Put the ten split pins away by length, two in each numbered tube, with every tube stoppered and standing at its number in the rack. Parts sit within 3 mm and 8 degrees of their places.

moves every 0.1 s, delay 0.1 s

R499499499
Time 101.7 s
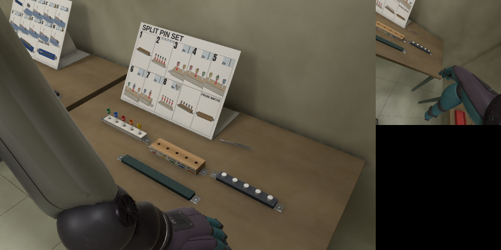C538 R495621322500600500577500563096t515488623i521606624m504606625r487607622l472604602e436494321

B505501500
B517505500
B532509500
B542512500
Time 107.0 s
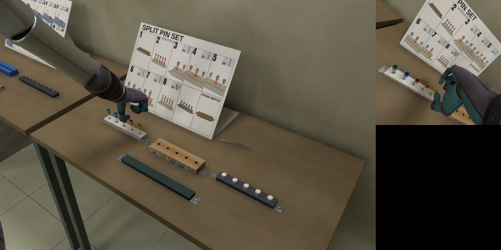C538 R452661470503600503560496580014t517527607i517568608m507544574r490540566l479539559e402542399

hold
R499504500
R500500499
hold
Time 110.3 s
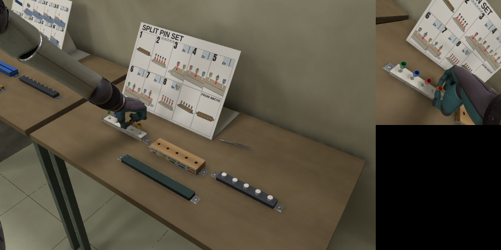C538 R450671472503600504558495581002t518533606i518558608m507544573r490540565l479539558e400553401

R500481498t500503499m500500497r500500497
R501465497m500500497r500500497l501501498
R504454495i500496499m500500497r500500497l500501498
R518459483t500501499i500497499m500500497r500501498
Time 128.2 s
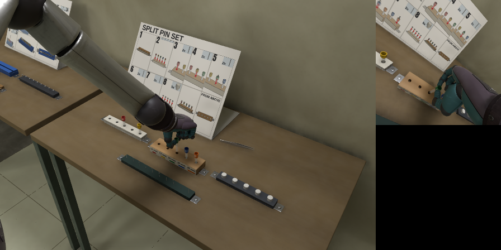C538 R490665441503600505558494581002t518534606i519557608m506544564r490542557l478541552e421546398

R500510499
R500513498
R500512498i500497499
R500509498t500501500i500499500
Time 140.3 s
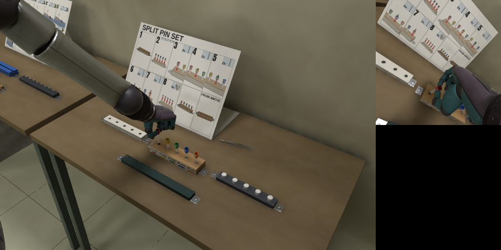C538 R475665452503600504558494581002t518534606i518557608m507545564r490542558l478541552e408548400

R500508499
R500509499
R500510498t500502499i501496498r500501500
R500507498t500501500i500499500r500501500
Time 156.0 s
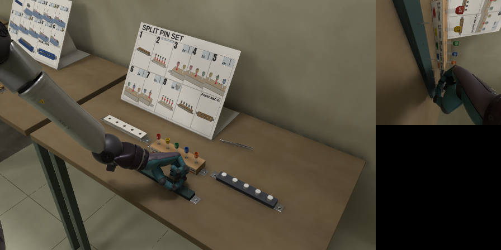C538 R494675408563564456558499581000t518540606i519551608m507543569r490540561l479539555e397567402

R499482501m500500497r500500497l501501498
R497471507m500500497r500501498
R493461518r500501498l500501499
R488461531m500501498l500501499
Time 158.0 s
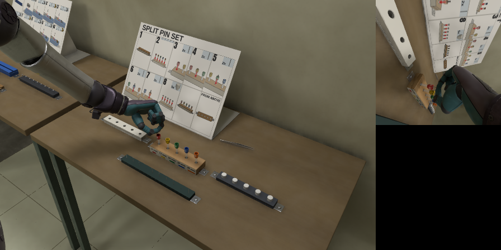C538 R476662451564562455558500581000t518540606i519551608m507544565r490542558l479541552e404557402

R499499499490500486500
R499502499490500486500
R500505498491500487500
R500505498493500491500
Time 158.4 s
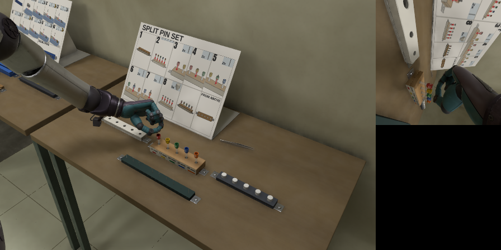C538 R476662451573544448558500581000t518540606i519551608m507544565r490542558l479541552e401567402

R500504499
R500503499
R500502499500500499500t500503499i500499499m500500502r500500502l500500501
Rt500501500i500501500m500501504r500500503l500500503
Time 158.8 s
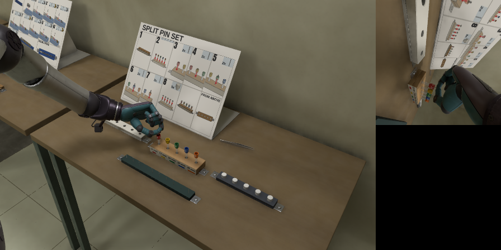C538 R476663451575539446558500581000t518540606i519551608m507544565r490542558l479541552e401571402

Rt500494500i499508500m500500504r500499504l500499503
Rt500490500i499512500m499501504r500500504
R500499499i499510500m499500502r500500502l500500502
Rm500500502r500500502l500500502
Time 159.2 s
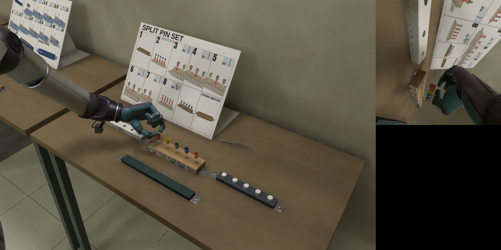C538 R476663451575539446558500581006t518532606i518562607m506545570r490542563l478540556e401572402

Rm500500502r500500502
Rm500500502l500500502
Rm500500502r500499502
Rl500500501
Rm500499501
Rm500499501l501499501
hold
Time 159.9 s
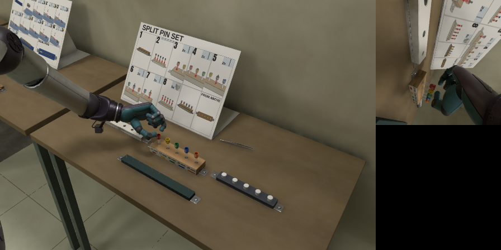C538 R476663451575539446558500581008t518531606i518563608m506544573r490540566l479540559e402572402

R501496494501500501500m500500501
R502491484503500503500m500500501e493480501
R505488470504500506500
R507489455505500507500
R510493444505500507500e486465497
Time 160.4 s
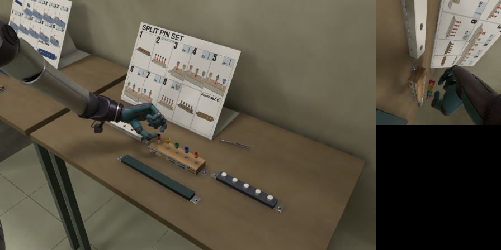C538 R477662447574542447558500581008t518531606i518563608m506544574r490540566l479539559e400566402

R511497438505500507500e483473496
R512500436505500507500e483481496
R512504437505501507500e484491497
R511515447505501507500
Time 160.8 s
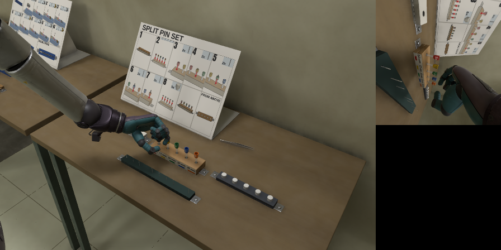C538 R481661428571551451557500582008t518531606i518563608m506544574r490540566l479539559e395556401

R507531465505501507500
R504538482505500507500
R502535493506500507500
R501524497505500506500
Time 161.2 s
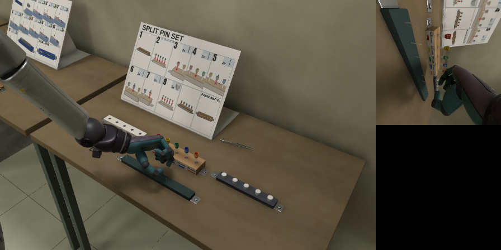C538 R484669415566559453558500581008t518531606i518563608m506544574r490540566l479539559e392560401

hold
hold
hold
hold
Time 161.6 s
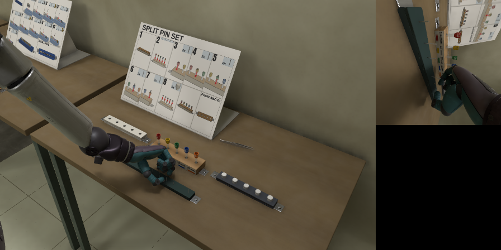C538 R484676415562564456558500581008t518531606i518563608m506544574r490540566l479539559e393564402

hold
R499498500
hold
hold
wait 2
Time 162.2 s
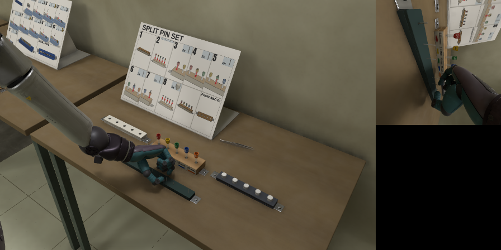C538 R483675415562564456558500581008t518531606i518563608m506544574r490540566l479539559e393564402

hold
R501500499e499503500
Re499503500
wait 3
Rt500505500i500495500
hold
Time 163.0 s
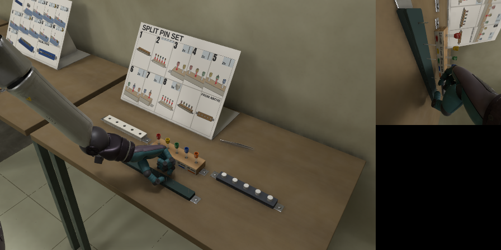C538 R484676415562564456558500581008t518531606i518563608m506544574r490540566l479539559e393565402

Ri500495500
Ri501495500
Rt500501500i501495500
Rt500496500i501495500
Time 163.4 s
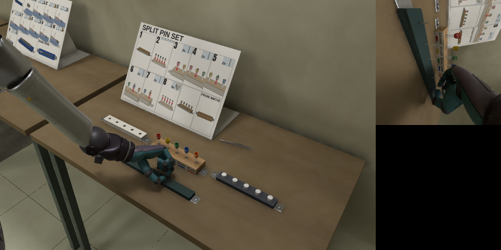C538 R484676415562564456558500581000t518536606i518557608m506544574r490540566l479539559e393565402

Rt500498500
Rt500502499i500498499m500500499r500500499l500500499
Rt500504500i500498500m500499500r499500500l500499500
Rt500504500m500500501l500500501
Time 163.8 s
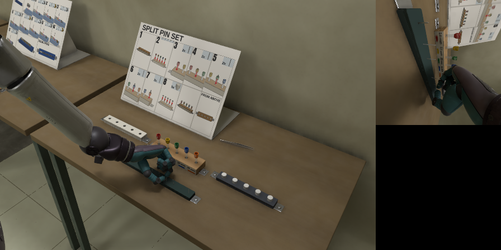C538 R484676415562564456558500581000t518534606i519553608m506544574r490540566l479539559e393565402

Rt500504500m500500501r500500501l500500501
Rt500504500
Rt500504500
Rt500502500
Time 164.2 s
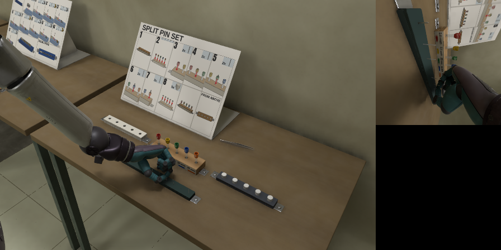C538 R484676415562564456558500581000t518539606i519552608m506543575r490540566l479539560e393565402

Rt500502499i500496498m500500499r500500499l500500499
R500498499t501503498i501495497m500500497r500500497l501500497
R500497499
R500495499i501495497m500500497r500500497l501500497
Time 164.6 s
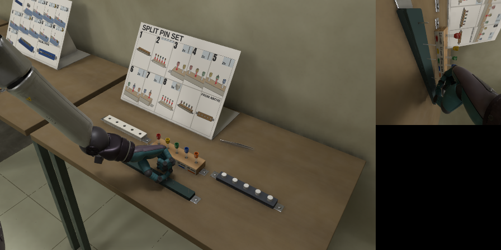C538 R484675415562564456558500581000t518540607i519551608m506543573r490540564l479539558e393564402

R500495498m500500497r500500497l500500497
R499494499t500504498m500500497r500500497
R499490499m500500497r500500497l500501498
R499483501m500500497r500501497l500501498
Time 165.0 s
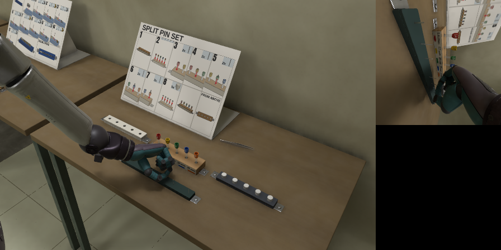C538 R484674415562564456558500581000t518540606i519550607m507544569r490540561l479539555e393563402

R499472506m500500497
R500460515m500500497l500501499e504464496
R500460529m500501498r499501499l500501499e510461495
R500471545e520473497
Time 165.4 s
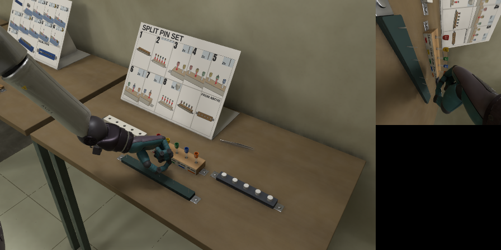C538 R483667417562565456558500582000t518540606i519550608m507544566r490541558l479540553e393556401

R500485556e529489500
R500494562e532502502
R500499555e529510503
R500504542e522515503
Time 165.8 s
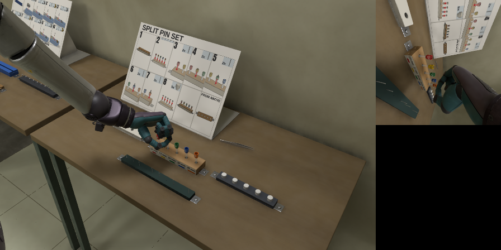C538 R483659437562564456558500581000t518540606i519550608m507545565r490542558l478541552e403551401

R500506525500500500500e513516503
R500505512
hold
hold
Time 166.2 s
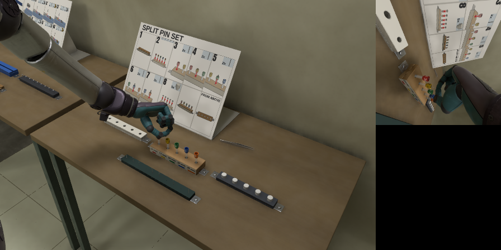C538 R483661446562564455558500581000t518540606i519550608m507545565r490542558l478541552e406554402

hold
R500498498497500495500
R501498498493500491500
R500498499491500487500
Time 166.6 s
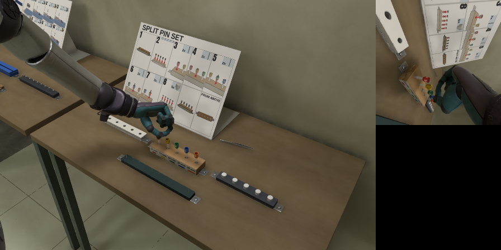C538 R483661446564562454558500581000t518540606i519550608m507545565r490542558l478541552e406555402

R499500500490500487500
R499503499490500486500
R500507498490500487500
R501509498493500490500
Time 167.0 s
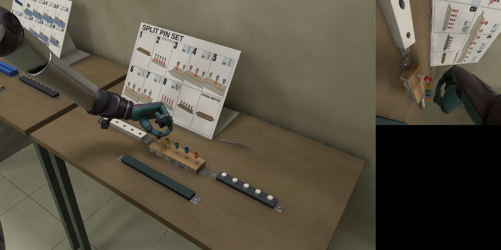C538 R483661446572546448558500581000t518540606i519550608m507545565r490542558l478541552e404562402

R500509499
R499506499
R499504498t500503498i500497498
Rt500501499i500499499
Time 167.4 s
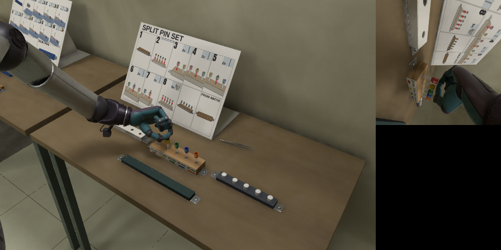C538 R484663446575539446558500581000t518540606i519550608m507545565r490542558l478541552e404570402

Rt500499500i500501500
Rt500497500i500503500
Rt500494501i499505501
Rt500491500i498513500m500498503r500500502l501498502
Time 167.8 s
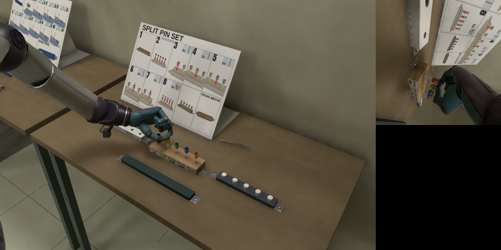C538 R484664446575539446558500581000t518538606i519552607m507545565r490542558l478541552e404571402

Rt500494501m500498504l501498503
R500499499t500497500i499507500m500498505r500499506l501498503
Rm500501506l500500505
Rm500501505r500499505
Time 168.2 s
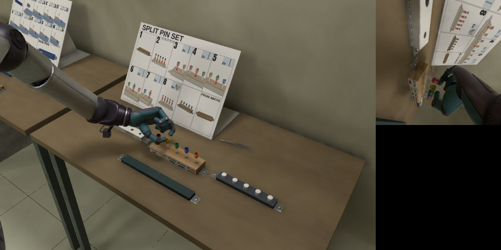C538 R484664446575539446558500581007t518531607i518564608m507542569r490541562l479539556e404571402

Rr500500502
Rr500500502
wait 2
R488493495502500503500m500500501
R475487492504500506500e482471499
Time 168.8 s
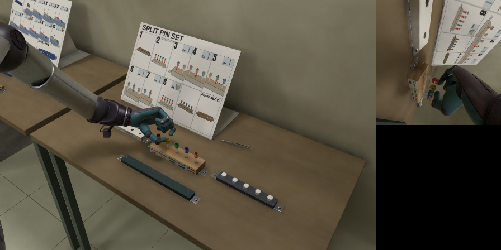C538 R484664446575539446558500581007t518531607i518564608m507543573r490540566l478539559e403570402

R456485488506500508500e469464498
R442490485506500508500
R434495483506500508500
R434502483506500508500
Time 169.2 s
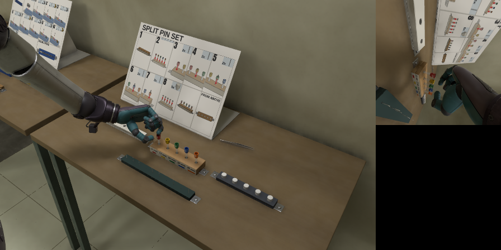C538 R469661442571548449558500582007t518531607i518564608m507543574r490540566l478539559e392558401

R450519485506500508500e476494495
R468536489506501508500e487514499
R486542493506501508500e498523502
R495536497506501508500e504521503
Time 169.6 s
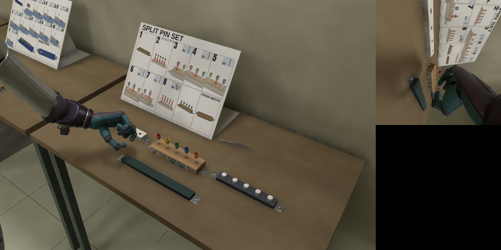C538 R454666438567557453558500582007t518531607i518564608m507543574r490540566l478539559e386556400

R499521498504500506500e505511502
Re503504501
R500502499
hold
